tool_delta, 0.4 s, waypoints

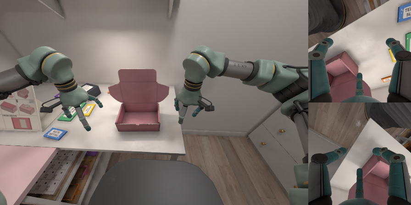R 138 358 319, 1 100 0, -100 1 -2, 72, tips 0 -45 147, 38 23 147, -38 22 147. L -308 359 313, 0 100 -1, -100 0 -1, 138, tips 0 77 147, 67 -38 147, -67 -39 147. Base. Camera 519, 0 67 75, 100 0 0

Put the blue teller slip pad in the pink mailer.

R500500500500500500501t500500500i500500500m500500500 L509610511495507511467t500487500i483510500m516509500 B500500500
